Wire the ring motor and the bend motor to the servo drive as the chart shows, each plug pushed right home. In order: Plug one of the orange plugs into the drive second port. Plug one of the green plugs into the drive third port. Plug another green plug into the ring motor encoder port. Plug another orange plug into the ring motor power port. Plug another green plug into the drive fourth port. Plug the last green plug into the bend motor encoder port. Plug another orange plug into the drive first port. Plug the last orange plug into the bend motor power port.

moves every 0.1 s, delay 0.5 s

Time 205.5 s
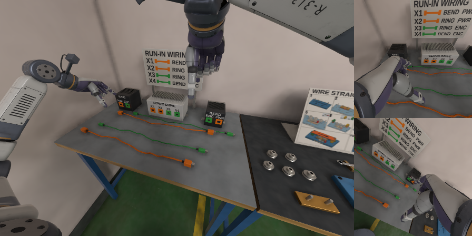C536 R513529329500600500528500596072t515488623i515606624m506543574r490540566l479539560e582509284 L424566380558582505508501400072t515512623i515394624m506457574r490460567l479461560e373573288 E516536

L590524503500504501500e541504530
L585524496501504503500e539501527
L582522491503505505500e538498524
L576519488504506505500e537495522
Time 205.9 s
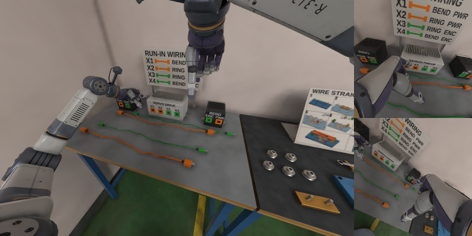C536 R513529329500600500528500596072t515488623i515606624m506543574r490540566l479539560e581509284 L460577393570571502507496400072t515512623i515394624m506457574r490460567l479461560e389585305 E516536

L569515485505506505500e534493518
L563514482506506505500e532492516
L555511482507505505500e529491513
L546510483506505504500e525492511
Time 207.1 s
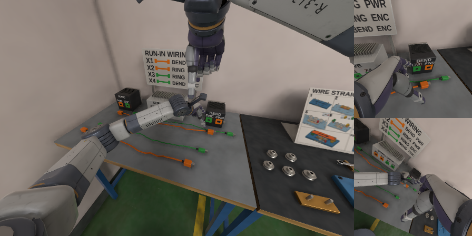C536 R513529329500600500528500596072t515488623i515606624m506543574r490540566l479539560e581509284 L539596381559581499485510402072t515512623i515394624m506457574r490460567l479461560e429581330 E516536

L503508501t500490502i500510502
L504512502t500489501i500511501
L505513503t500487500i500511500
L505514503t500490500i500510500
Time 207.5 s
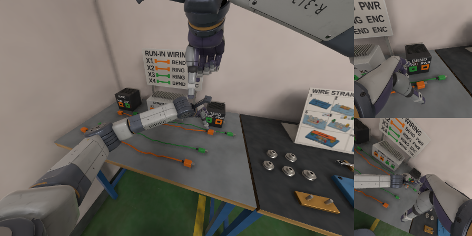C536 R513529329500600500528500596072t515488623i515606624m506543574r490540566l479539560e581509284 L542597380559581500484512402072t515512623i515394624m506457574r490460567l479461560e432580330 E516536

L505514503t500489500i500509500
L504514503500500501500t500495500i500505500r500499499
L505513503t500486499i500514499m500500497r500500498l500500498
L505513504t500492500i500509500m501500500r500499500l500501500
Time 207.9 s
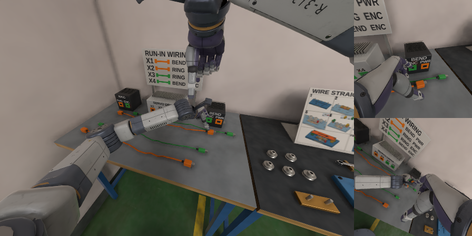C536 R513529329500600500528500596072t515488623i515606624m506543574r490540566l479539560e581509284 L543600381559581500484511402056t515502625i515406626m506457574r490460567l479461560e433582330 E516536

L505513503t500493500i500508500m500500501r499500500l500500501
L504511503t501480496i502520496m500500499r500499498l500500499
L504509502t500498500i500501500m500500501r500500501l500500501
Lt501490498i501510498m500500499r500500499l500500499
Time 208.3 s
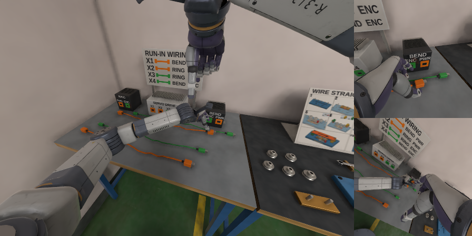C536 R513529329500600500528500596072t515488623i515606624m506543574r490540566l479539560e581509284 L545606382558581500484511402040t515491625i515416625m506457574r490460566l479461559e435584330 E516536

L501502500t499508502i498490502m500500501r500500501l500500501
hold
Li499492501r500500501
Lt500503500
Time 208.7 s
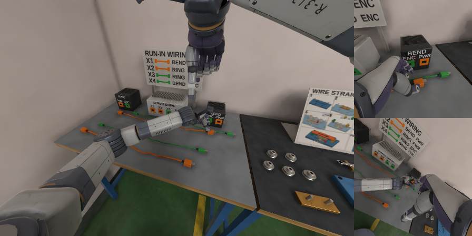C536 R513529329500600500528500596072t515488623i515606624m506543574r490540566l479539560e581509284 L547611383558581500484511402013t516473623i516435624m506457573r490459565l479461559e437587329 E516536

L500501500t500503500i500498500
L500503500i500498500
L501506500
L501507500
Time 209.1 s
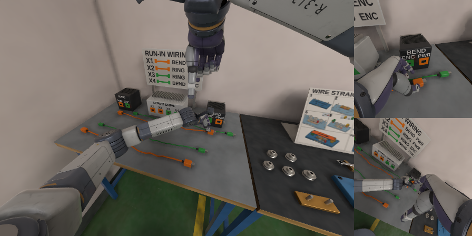C536 R513529329500600500528500596072t515488623i515606624m506543574r490540566l479539560e581509284 L547612383558581500484511402022t515479625i515427625m506457574r490460566l478461559e438587329 E516536

L501506499
L501506499
L501506499
L501507500
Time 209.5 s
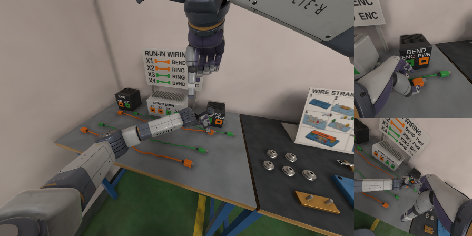C536 R513529329500600500528500596072t515488623i515606624m506543574r490540566l479539560e581509284 L547612383558581500484511402027t515482625i515424625m506457574r490460566l478461560e438588329 E516536

L501506500
L501507500e499500500
L501506500500500499500
L500506500
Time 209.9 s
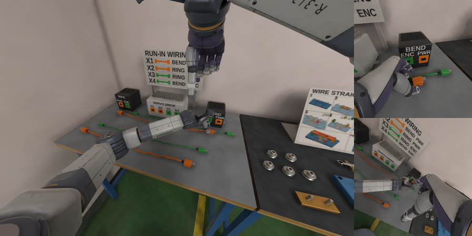C536 R513529329500600500528500596072t515488623i515606624m506543574r490540566l479539560e581509284 L548615383558581500484511402027t515482625i515424625m506457574r490460566l478461560e438589328 E516536

L500505499
hold
hold
hold
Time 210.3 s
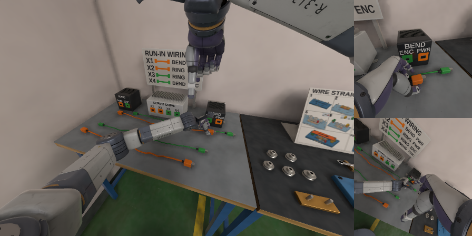C536 R513529329500600500528500596072t515488623i515606624m506543574r490540566l479539560e581509284 L548618383558581500484511402027t515482625i515424625m506457574r490460566l478461560e439590328 E516536

Lt500493500i500505500
hold
Li500505500
Lt500495500i500505500
Lt500495500
Lt500495500i500505500
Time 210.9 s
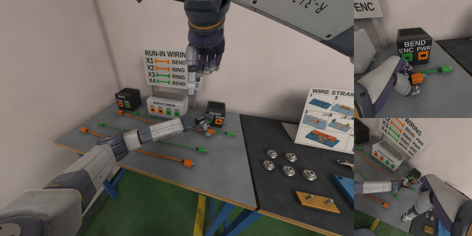C536 R513529329500600500528500596072t515488623i515606624m506543574r490540566l479539560e581509284 L548619383559581500484511402027t515482625i515424625m506457574r490460566l478461560e438590328 E516536

Lt500495500i500505500
Lt500495500i500505500
Lt501494498i501505498
Lt502480493i503519493m500500498r500500498l500500498
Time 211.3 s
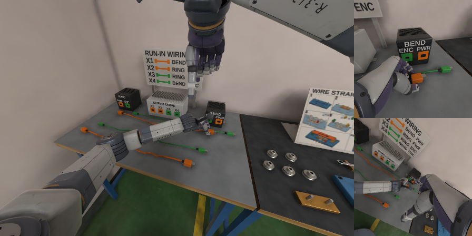C536 R513529329500600500528500596072t515488623i515606624m506543574r490540566l479539560e581509284 L548619383559581500484511402017t515475625i515430625m506457574r490460566l478461560e438590328 E516536

Lt504467485i506532486m500500497r500500497l501500497
Lt504463482i506535483m500500497r500500497
Li507535483m500500497r500500497l501499497
Lm500500497r500500497
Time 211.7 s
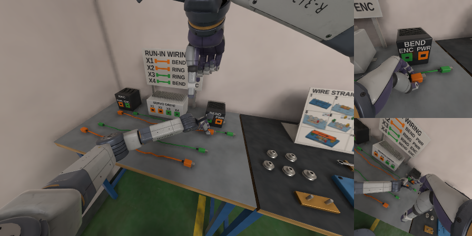C536 R513529329500600500528500596072t515488623i515606624m506543574r490540566l479539560e581509284 L548619383559581500484511402010t515470625i515434626m506457574r490460566l478461560e438590328 E516536

Lm500500497r500500497l500499498
Lm500500497r500500497l500500498
hold
Li507536482m500500497r500499497l500499498
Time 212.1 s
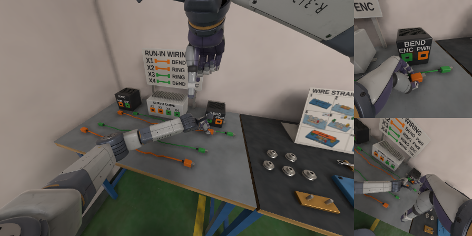C536 R513529329500600500528500596072t515488623i515606624m506543574r490540566l479539560e581509284 L548619383559581500484511402007t515468624i515436625m506456571r490460563l479461557e438590328 E516536

L498495500
L496490500
L494484500m500499498r499499499l500499499
L493480499
L491477500
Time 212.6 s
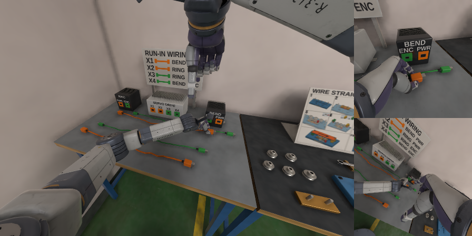C536 R513529329500600500528500596072t515488623i515606624m506543574r490540566l479539560e581509284 L548619383559581500484511402007t515467624i515435625m507456567r490460559l479460554e438590328 E516536

L490478500r500499499l500500499
L489481501497498499500
L490485501494496497500
L489487502491494496500
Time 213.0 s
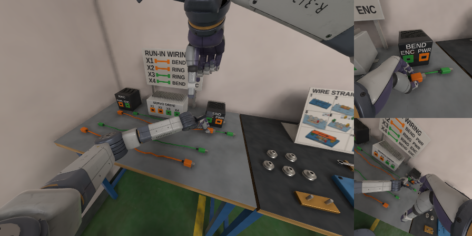C536 R513529329500600500528500596072t515488623i515606624m506543574r490540566l479539560e581509284 L547616383559581500484511402007t515468624i515435625m507456564r490459557l478459552e437589328 E516536

L487489502489494495500e492493500
L487489502488493494500
L489490501488493494500
L489491501488492495500
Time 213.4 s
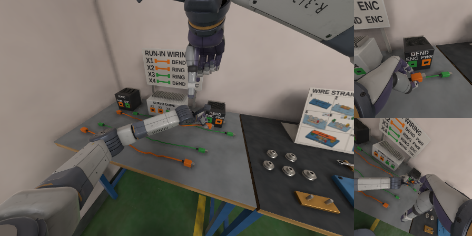C536 R513529329500600500528500596072t515488623i515606624m506543574r490540566l479539560e581509284 L543607383559581499485510402007t515468624i515435625m507455563r490458556l478458551e434585329 E516536

L488491502488492495500
L488492503489492495500
L488492503489493494500
L488492502488493494500
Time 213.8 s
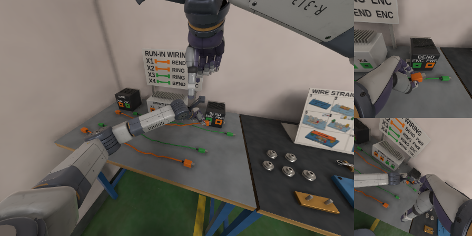C536 R513529329500600500528500596072t515488623i515606624m506543574r490540566l479539560e582509284 L539603383565576494494497400007t515468624i515435625m507455563r490457556l478458551e430584329 E516536

L488492502488492494500
L488492502488492495500
L489492502488493495500
L489492502489493494500
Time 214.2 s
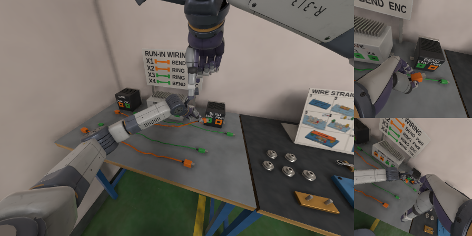C536 R513530329500600500528500596072t515488623i515606624m506543574r490540566l479539560e582509284 L534599384572569489504481402007t515467624i515435625m507455563r490457556l478458551e428584329 E516536

L489492502489492494500
L489493502488492495500
L490494502488493495500
L490495502488493494500
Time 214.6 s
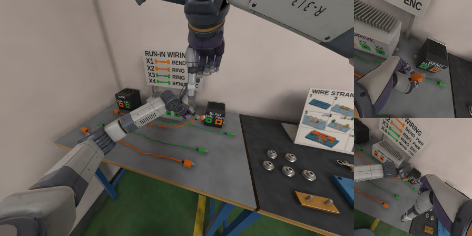C536 R513529329500600500528500596072t515488623i515606624m506543574r490540566l479539560e582509284 L530595385578561487512464408007t515467624i515435625m507455563r490457556l478458551e426583328 E516536

L490496501489492494500
L490495501489492494500e493498499
L490495501488493495500
L490496502488493495500
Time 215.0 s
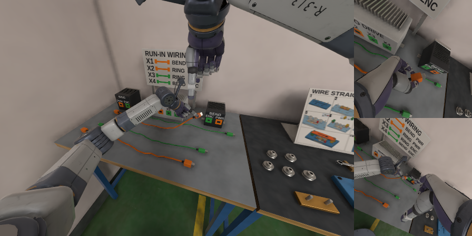C536 R513529329500600500528500596072t515488623i515606624m506543574r490540566l479539560e582509284 L525592385584552486518448416007t514467624i515435625m507455563r490457556l478458551e424583327 E516536

L491496502488492494500
L491497501488492494500
L490496501489493494500
L490497501489493495500
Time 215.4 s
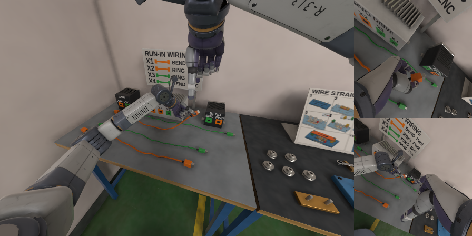C536 R513529329500600500528500596072t515488623i515606624m506543574r490540566l479539560e582509284 L522589386590543488522434428007t514467624i515435625m507455563r490457556l478458551e422583327 E516536

L490497502488492495500t507465482r500499500
L491498501488492494500
L491498501488492494500
L491498501488493494500
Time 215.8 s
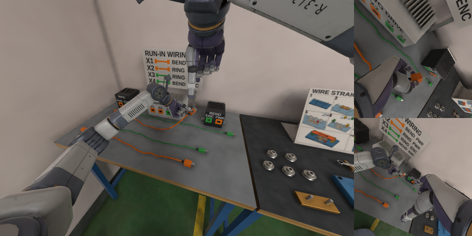C536 R513529329500600500528500596072t515488623i515606624m506543574r490540566l479539560e581509284 L518587387594533491523421443007t514467624i515435625m507455563r490457556l478458551e420583326 E516536

L492498501489493494500
L492499501489492495500
L493500501489492495500
L494499501490493495500
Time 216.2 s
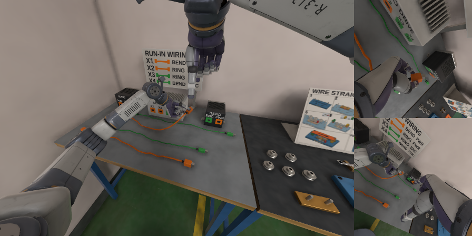C536 R513529329500600500528500596072t515488623i515606624m506543574r490540566l479539560e581509284 L514586388597525497522412459007t514467624i515435625m507455563r490457556l478458551e418584325 E516536

L494499501490494495500
L495500501491495496500
L496500501492495496500
L497500500494496496500
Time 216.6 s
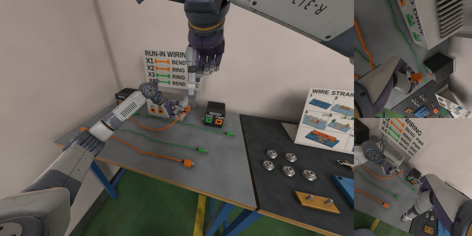C536 R513529329500600500528500596072t515488623i515606624m506543574r490540566l479539560e581509284 L511585388598517504518405476007t514467624i515435625m507455563r490457556l478458551e416585324 E516536

L497499500495496497500
L497500500495497498500
L498500500496498498500
hold
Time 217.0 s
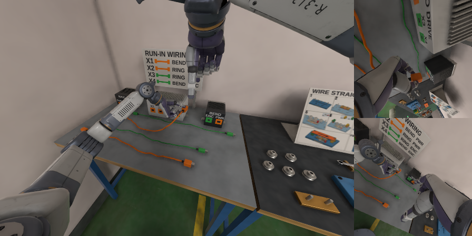C536 R513529329500600500528500596072t515488623i515606624m506543574r490540566l479539560e581509284 L508585389599512511513401491007t514467624i515435625m507455563r490457556l478458551e415586323 E516536

L499500501499499500500
hold
hold
hold
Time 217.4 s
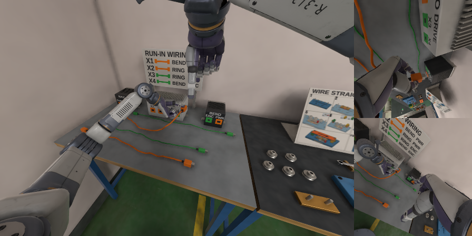C536 R513529329500600500528500596072t515488623i515606624m506543574r490540566l479539560e581509284 L507584389598509516509400499007t514467624i515435625m507455563r490457556l478458551e414587322 E516536

hold
R498501500500500501500
R496503500499499503500
R492505500498499506500e502503501
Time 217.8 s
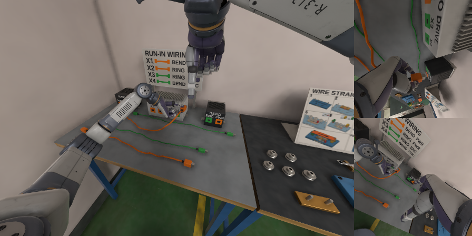C536 R513529329500600500528500596072t515488623i515606624m506543574r490540566l479539560e581509284 L506584390598508517508400502007t514467624i515435625m507455563r490457556l478458551e414587322 E516536

R488507500497499510500
R485508500496499513500e504505502
R481510499494499515500e505507503
R478510497493499518500e505508503
R474510496491500521500e506511504
R471508495489501524500e507512505
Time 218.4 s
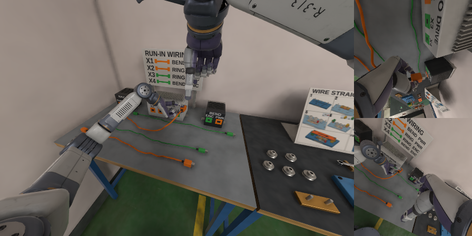C536 R510530329494600498527503596072t515488623i515606624m506543574r490540566l479539560e582510285 L506584390598508517508400502007t514467624i515435625m507455563r490457556l478458551e414587322 E516536

R469505493487502527500e508514506
R468501491485503529500e509516505
R468497490483504531500e509517505
R468491491479506534500e510519505
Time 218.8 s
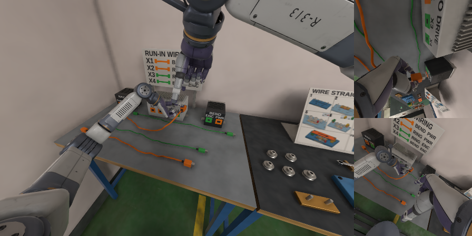C536 R501534328472596490523517596072t515488623i515606624m506543574r490540566l479539560e583513286 L506584390598508517508400501007t514467624i515435625m507455563r490457556l478458551e414587322 E516536

R470485492476507536500e511520505
R473479495472509537500e511522505
R479473500469511538500e511523505
R485467506465512539500e511524504
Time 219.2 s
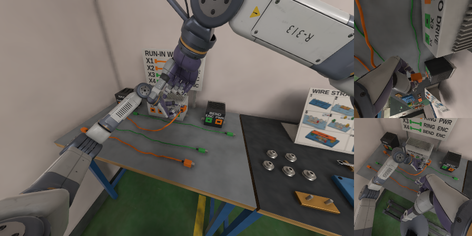C536 R487535325439575475515542589072t515488623i515606624m506543574r490540566l479539560e586518288 L506584390598508517508400501007t514467624i515435625m507455563r490457556l478458551e414587322 E516536

R493464513462513540500e511525503
R501464522458514540500e511527503
R511466532455514540500e511528502
R521472541454514541500
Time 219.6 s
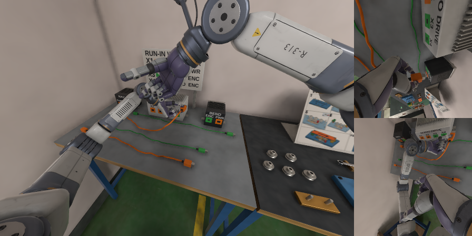C536 R474526322410526466495573568072t515488623i515606624m506543574r490540566l479539560e590525290 L506584390598508517508400501007t514467624i515435625m507455563r490457556l478458551e414587322 E516536

R530481549452515541500e512529500 Lt507465483
R539491556450515541500
R546505560449516540500
R552521563448516541500
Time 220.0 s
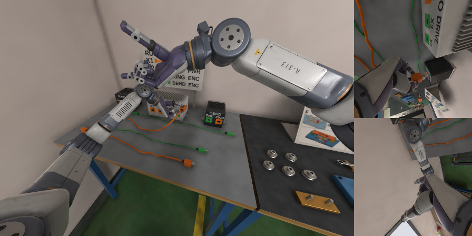C536 R472509329409460488458587527072t515488623i515606624m506543574r490540566l479539560e594535292 L506584390598508517508400502007t514467624i515435625m507455563r490457556l478458551e414587322 E516536

R556536562449517540500
R558551558450518540500
R559561551452520538500e507527495
R556567540456522535500e505522496
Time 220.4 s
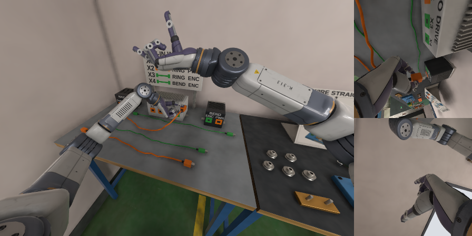C536 R486502351446429545417555489072t515488623i515606624m506543574r490540566l479539560e598546292 L506584390598508517508400501007t515468624i515435625m507455563r490457556l478458551e414587322 E516536

R554569531460524532500e503519497 Le498499500
R550569522465526529500e500518498 L500500499
R548564514469528525500
R544559506473528521500e496513501
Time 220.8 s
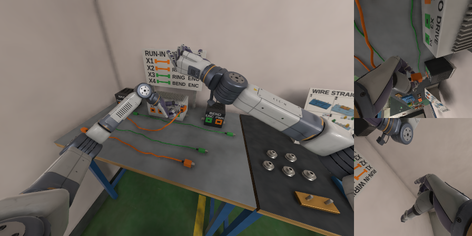C536 R510519377496464593400494494072t515488623i515606624m506543574r490540566l479539560e602557290 L506585389598508517508400502007t515468624i515435625m507455563r490457556l478458551e414587322 E516536

R541551500477528517500
R538543496480528514500
R534536493483528511500
R530530489486527508500e489503506
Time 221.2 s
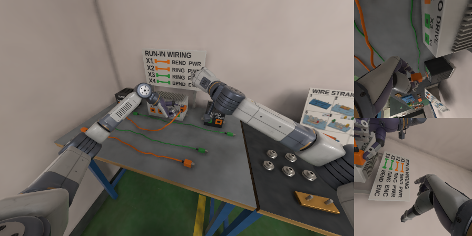C536 R533549389532523592417460539072t515488623i515606624m506543574r490540566l479539560e603566289 L507585389598508517508400501007t515468624i515435625m507455563r490457556l478458551e413587322 E516536

R526524487488526506500
R524520485489524505500
R520517484490522504500
R518514483491521503500
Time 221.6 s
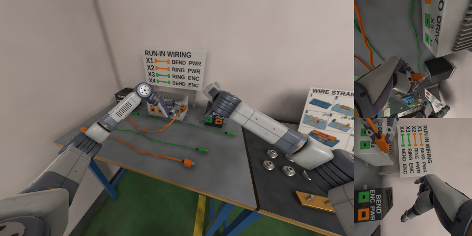C536 R550570388552558563449462577072t515488623i515606624m506543574r490540566l479539560e601571289 L506584389598508517508400502007t515468624i515435625m507455563r490457556l478458551e413586322 E516536

R514512483493519502500
R511510484494517501500
R509508485494515501500
R507506487495513501500
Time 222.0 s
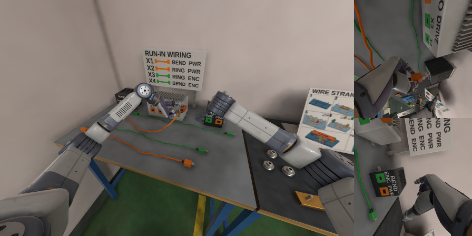C536 R562581381563571531483473595072t515488623i515606624m506543574r490540566l479539560e597573291 L507584389598508517508400501007t515468624i515435625m507455563r490457556l478458551e413586322 E516536

R506504489496510501500
R504503491497508500500
R503503493497506500500
R501502496498504500500
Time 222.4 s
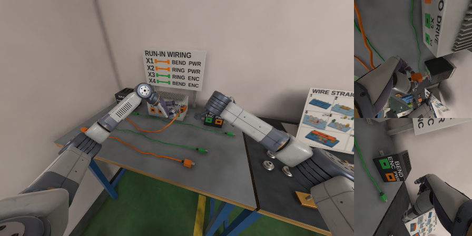C536 R567586374566575508508483598072t515488623i515606624m506543574r490540566l479539560e594574293 L507584389598508517508400502007t515468624i515435625m507455563r490457556l478458551e413586322 E516536

hold
R500500499
hold
hold
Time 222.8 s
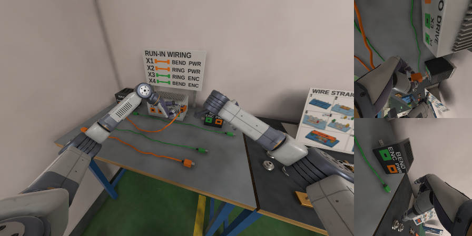C536 R569588369565576495522488597072t515488623i515606624m506543574r490540566l479539560e592575294 L507584389598508517508400501007t515468624i515435625m507455563r490457556l478458551e413586322 E516536

hold
R501504502t500505501i500496501
R502508504t500510502i500490502
R504514507t500513501i500487501
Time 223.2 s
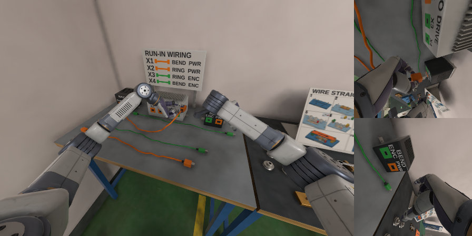C536 R570588368565576492524489596072t515488623i515606624m506543574r490540566l479539560e591575294 L507584389598508517508400502007t515468624i515435625m507455563r490457556l478458551e413586322 E516536

R504517508t500506501i500494501
R504518508t500517501i500484501m500500498r500500498l500501498
R504517508t500507500i500492500m501500500r500499500l500501500
R505518508t500506499i500493499m500500501r500500501l500500501
R504519507t500504499i500494499m500500501r500500501
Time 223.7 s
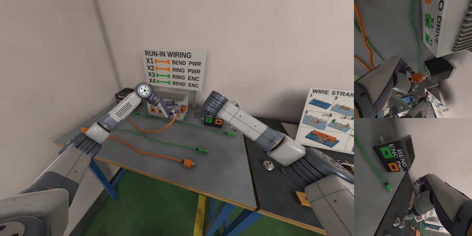C536 R570589368565576492524489596064t515493624i515600625m506543574r490540566l479539560e591575294 L507584389598508517508400501007t515468624i515435625m507455563r490457556l478458551e413586322 E516536

R504519507t500508499i500490499
R504517508t500510500i500495500
R504517508t500504500i500495500
R504517508t500503500
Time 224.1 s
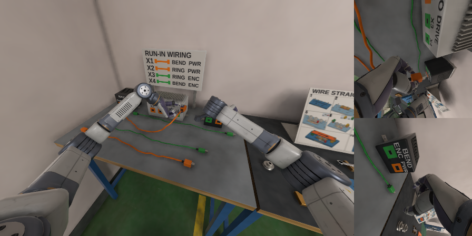C536 R572596372565576492524490596040t515509626i515584626m506543573r490540565l479540558e591578293 L507584389598508517508400502007t515468624i515435625m507455563r490457556l478458551e413586322 E516536

R504517508t500503500
R504516508t500508499i500492499m500500499r500500499l500500499
R503513506t500502500i499500500m500501500r499500500l501500500
R502510504m500500501
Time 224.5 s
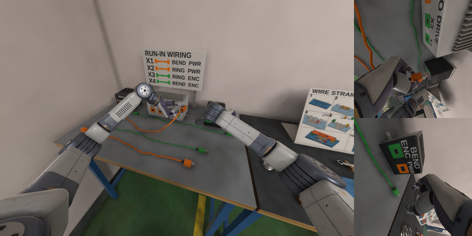C536 R574604375565576492524490596029t515516624i515576625m506543574r490540566l479539560e590581293 L507584389598508517508400502007t515468624i515435625m507455563r490457556l478458551e413586322 E516536

R501505502m500500501
R500502501i500501500
Rr501500500
hold
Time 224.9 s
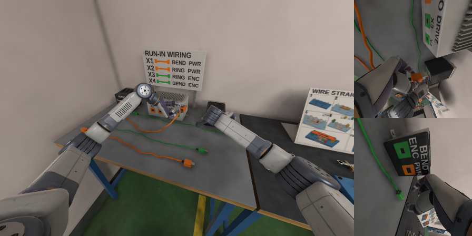C536 R575611378565576492525490596022t515520624i516572625m506543574r490540566l478539560e588584293 L507584389598508517508400502007t515468624i515435625m507455563r490457556l478458551e413586322 E516536

hold
R501501500t500501500i500499500
R501503500
R501505499t500502500i500498500e503499499
R501506499t500506499i500495499m500500499r500500499l500500499
